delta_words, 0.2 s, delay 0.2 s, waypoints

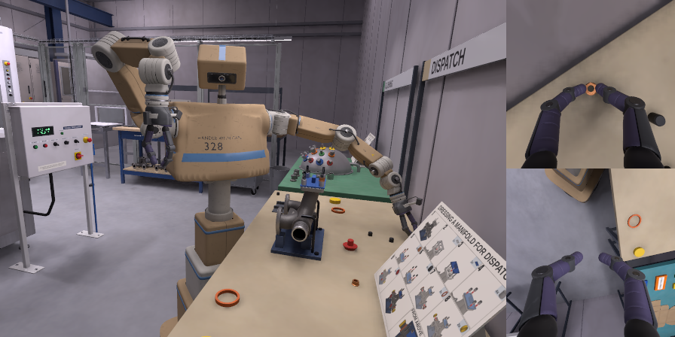R -252 170 819, 0 100 0, 84 0 -54, 24, tips 0 -20 145, 0 20 146. L 669 507 1140, 35 85 -39, -74 0 -67, 13, tips 0 15 146, 0 -14 146. Base. Camera 523, 1 22 98, 100 -4 0

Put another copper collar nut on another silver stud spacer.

R left 1 cw 1 open 1t500500500i500499500 L up 20 tipaway 0 close 13t500497499i500506498 B500500499
